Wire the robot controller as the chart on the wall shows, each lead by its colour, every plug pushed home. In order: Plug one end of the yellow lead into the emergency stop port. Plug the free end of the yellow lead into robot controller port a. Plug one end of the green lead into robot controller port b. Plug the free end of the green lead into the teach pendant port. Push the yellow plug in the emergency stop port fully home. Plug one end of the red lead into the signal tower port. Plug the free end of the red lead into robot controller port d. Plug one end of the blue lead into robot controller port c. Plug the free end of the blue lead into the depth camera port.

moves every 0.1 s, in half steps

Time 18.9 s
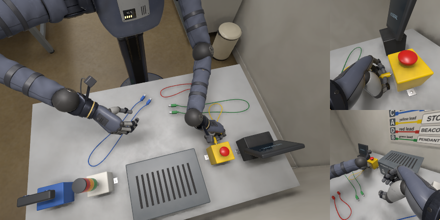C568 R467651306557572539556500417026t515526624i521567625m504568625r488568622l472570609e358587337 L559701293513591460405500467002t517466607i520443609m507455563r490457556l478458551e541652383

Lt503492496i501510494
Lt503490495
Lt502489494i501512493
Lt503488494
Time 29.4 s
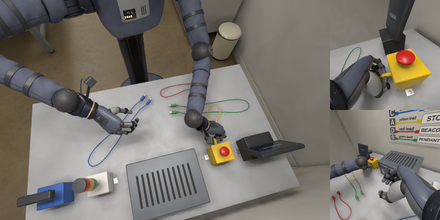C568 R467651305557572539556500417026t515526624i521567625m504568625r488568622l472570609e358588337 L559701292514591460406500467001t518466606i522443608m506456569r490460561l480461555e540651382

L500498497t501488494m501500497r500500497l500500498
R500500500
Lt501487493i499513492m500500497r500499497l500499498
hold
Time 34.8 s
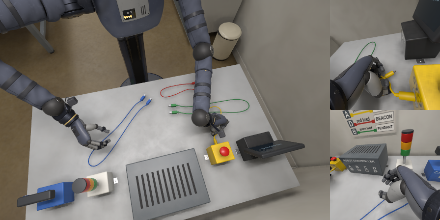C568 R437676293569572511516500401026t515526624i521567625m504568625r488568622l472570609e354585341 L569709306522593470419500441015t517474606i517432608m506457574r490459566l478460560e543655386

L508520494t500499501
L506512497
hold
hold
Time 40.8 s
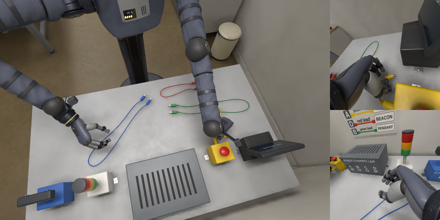C568 R437676293569572511516500401026t515526624i521567625m504568625r488568622l472570609e354586341 L572704303516597480431496427011t518472607i518434607m507456574r490460566l479461560e529632368

L500500500
L504500504e520520511 B500500498
R496500502 L509500508500498500500e530526518 B500500494
R489500503500502500500 L512500511 B500500489
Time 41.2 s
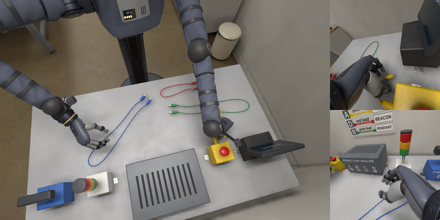C568 R435676293569572510515500401026t515526624i521567625m504568625r488568622l472570609e353586342 L572704302516597480431496428011t518472607i518434607m507456574r490460566l479461560e532635370

R482500505500504500500 L510498510500498500500 B500500484
R479498505500504500500 L513500512499496499500 B500500482
R480500503500504500500 L519498518499494499500 B500500480
R489500503 L526500525500494500500 B500500479
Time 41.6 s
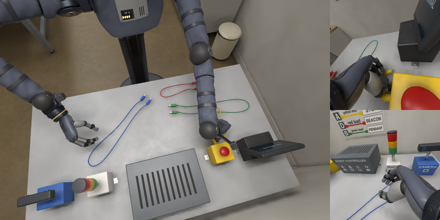C568 R423676295569572504506500400026t515526624i521567625m504568625r488568622l472570609e346586350 L569704300516596479430496429009t518469606i518434607m507456574r490460566l479461560e535640369

R496500502 L530502526500494500500t499501500 B500500479
L530502526500494500500t499503500 B500500481
R501502499 L529500525500494500500 B500500483
R506500497 L526500522501494499500t499504501 B500500486
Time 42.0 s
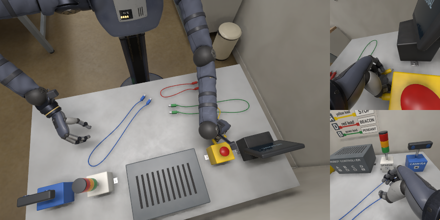C568 R416676297570572500501500400026t515526624i521567625m504568625r488568622l472570609e340586357 L568704299516596479429496429009t518469605i518434607m507456574r490460566l479461560e540645370

R511500497500498500500 L523502519501494499500 B500500491
R515500495500496500500 L522502518t499505501 B500500496
R518500492500496500500 L520500516501496501500t499504501
R517500494 L517500514500496500500
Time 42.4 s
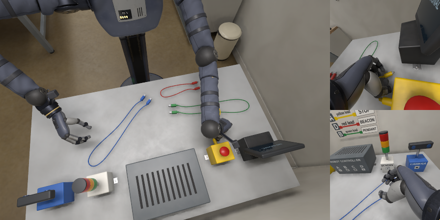C568 R417676297570572501502500400026t515526624i521567625m504568625r488568622l472570609e341586357 L571704301516597480431496428013t517474607i518434607m507456574r490460566l479461560e543647372

R513500498500498500500 L510500510t500499500
R506500500 L507500507t500497499
L503498503
hold
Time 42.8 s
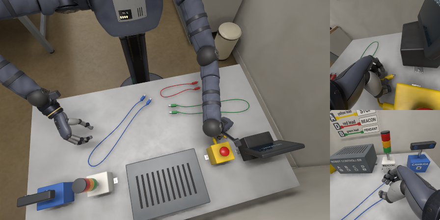C568 R418676297570572502503500400026t515526624i521567625m504568625r488568622l472570609e342586355 L572704303517596479431497428011t517471606i518434607m507456574r490460566l479461560e545648373

hold
hold
L503514497500498500500
L504526496
L501530496500498500500
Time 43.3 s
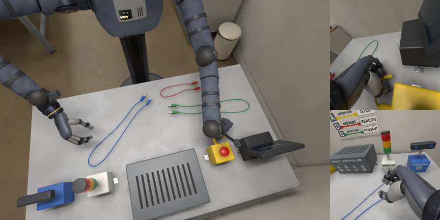C568 R418676297570572502503500400026t515526624i521567625m504568625r488568622l472570609e342586355 L573707302517596480432497427011t517471606i518434607m507456574r490460566l479461560e543647372

L500526497
L500516500
hold
hold
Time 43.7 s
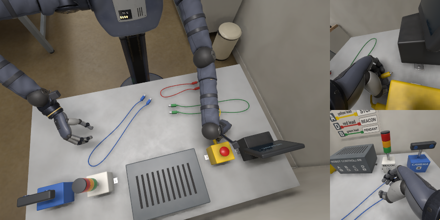C568 R418676297570572502503500400026t515526624i521567625m504568625r488568622l472570609e342586355 L573711302517596480432497427011t517471606i518435607m507456574r490460566l479461560e540646371

hold
L500502500t500497501i500504501
L500504500
Lt500497500i500504500
Lt500497499i500505500
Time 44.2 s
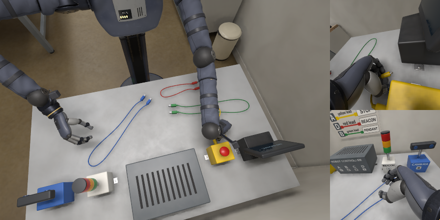C568 R418676297570572502503500400026t515526624i521567625m504568625r488568622l472570609e342586355 L573711302517596480432497427006t517469607i518438608m507456574r490460566l479461560e540646370

hold
Lt500498500i500504501
Lt501500500i500501500
L500500500t501495497i501505497m500500498r500499498l500499498
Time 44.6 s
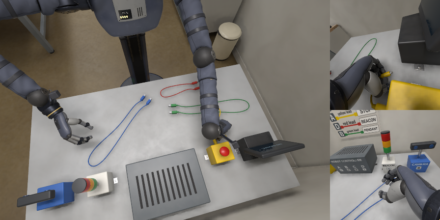C568 R418676297570572502503500400026t515526624i521567625m504568625r488568622l472570609e342586355 L573711302517596480432497427004t517467607i518441608m507456574r490460566l479461560e540646370

L500488500t502490494i502509494m500500497r500500497l500500497
L500472500t501489494i502510494m500500497l501500497
L500458503t500493497i501508497m500500497r500500497l501500497
L500452508t500497499i501504499m500500497r500500497
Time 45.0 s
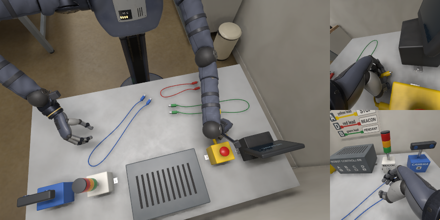C568 R418676296570572502503500400026t515526624i521567625m504568625r488568622l472570609e342586355 L573706302517596480432497427001t518465605i519442606m507456571r490460563l479461556e543647372

L500444514m500500497l500500498
L499444516t501495498i501506498m500500497r500500497l500500498
L499464510t501493497i501507497m500500497l500500498
L499488504t500492496i501508495m500500497r500499497l500499498
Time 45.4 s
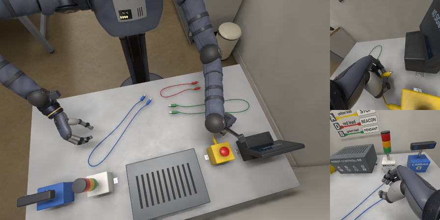C568 R418676297570572502503500400026t515526624i521567625m504568625r488568622l472570609e342586355 L572695305517596479432496427002t518466606i519442608m507456567r490460559l479460554e548648375

Lt500493497i501507496m500500497l500499498
Lt500496498i501505498m500500497
Li501504498m500499498r499499499l500499499
Ll500499499
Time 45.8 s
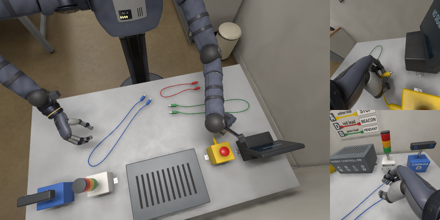C568 R418676296570572502503500400026t515526624i521567625m504568625r488568622l472570609e342586355 L572695305517596480432497427002t517466606i518442608m507456563r490459557l479459552e549648375

hold
Lr500499499
hold
hold
L483490506497504506500
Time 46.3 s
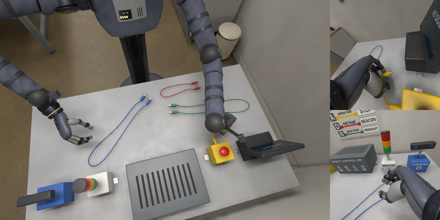C568 R418676296570572502503500400026t515526624i521567625m504568625r488568622l472570609e342586355 L572695305517596480432497427002t517466606i519442607m507455563r490458556l478458551e548648375

L465478511495506509500e529502522
L458472518492508509500e557478521
L448476520490510513500t501494497i501507496r500499499e561472522
L427482522489516520500t501493497i501508496e545490526
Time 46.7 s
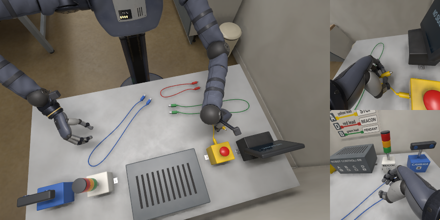C568 R418676297570572502503500400026t515526624i521567625m504568625r488568622l472570609e342586355 L563690307509596473428488431002t517466606i519442607m507455563r490458556l478458551e558645380

L408484515485520524500t501491496i501509495e520510525
L398490505484520526500i502510495e500522520
L395496497482520527500t501489495i502511494e489526512
L396504490482522527500t501490495i502509495e482528508
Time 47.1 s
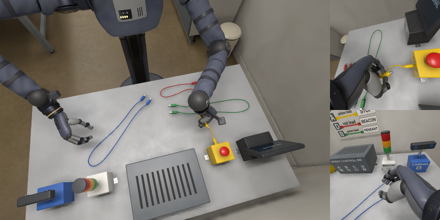C568 R418676297570572502503500400026t515526624i521567625m504568625r488568622l472570609e342586355 L542688308488592462423467445002t517466606i519443607m507455563r490457556l478458551e559649384

L400512480481522526500t501492496i501507496e476526505
L406520471481520526500t501496498i501504498m500500499e472524501
L417526462482520524500e473522499
L432532455482522524500t501495498i501506497e476520499
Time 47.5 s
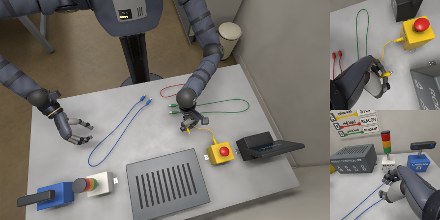C568 R418676297570572502503500400026t515526624i521567625m504568625r488568622l472570609e342586355 L521691302465581454424446463002t518466606i519442607m507455562r490457556l478458551e553654384

L449536449482520524500t501493497i501507496e480516500
L469538446482518524500t501492496i502508495
L486536448485516519500t501491495i502509495
L496528455492508512500t501489495i502510495
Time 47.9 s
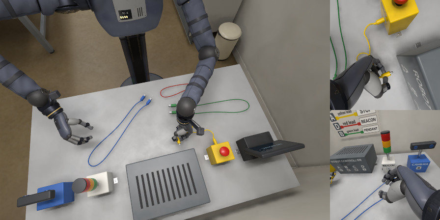C568 R418676297570572502503500400026t515526624i521567625m504568625r488568622l472570609e342586355 L512699291446568451431431480002t518466606i519443607m507455562r490457556l478458551e549657384

L501516467i501511494
L504506484t501488494
L503502497499500499500t501490495i502510495
Lt501493497i501507497
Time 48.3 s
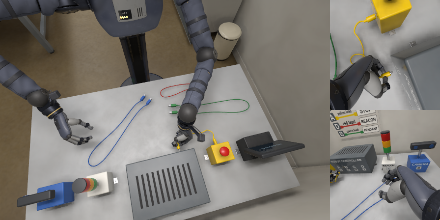C568 R418676296570572502503500400026t515526624i521567625m504568625r488568622l472570609e342586355 L512701286444567450432429482002t517465606i518443607m507455562r490457556l478458551e547656382

L501500501t501495498i501505498
L503498500504502501500
L504498498511506503500
L506496497517508505500
